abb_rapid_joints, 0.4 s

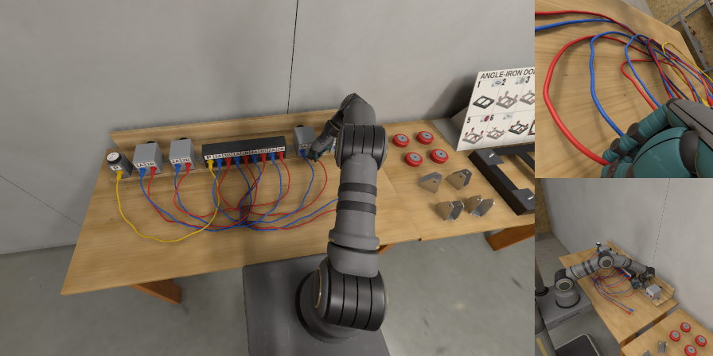R joints 17 60 -9 60 -144 -85 30, 524 -107 905, 14 0 -99, -39 92 -5, 0, tips 13 32 105, 20 43 106, 6 43 105. Torso joints 591. Base. Head -9 55. Camera 10 148 1553, 57 -9 -82, -15 -99 0
MoveAbsJ [17.2,59.6,-9.4,59.5,-144.4,-85.5,30.4], vmax, fine, tool0;
g_MoveTo 0.0;
Set_thumb [13.3,31.5,104.7];
Set_index [20.1,43.1,105.8];
Set_middle [5.8,43.3,104.6];
Set_torso [591.2];
Set_base [0.0,0.0,0.0];
Set_head [-8.6,54.9];

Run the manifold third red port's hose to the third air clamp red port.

MoveAbsJ [17.1,63.6,-9.3,52.1,-144.1,-87.9,32.8], vmax, fine, tool0;
Set_thumb [18.9,70.1,80.9];
Set_index [14.2,22.9,95.2];
Set_middle [3.0,25.6,93.6];
Set_base [-0.1,0.0,0.0];
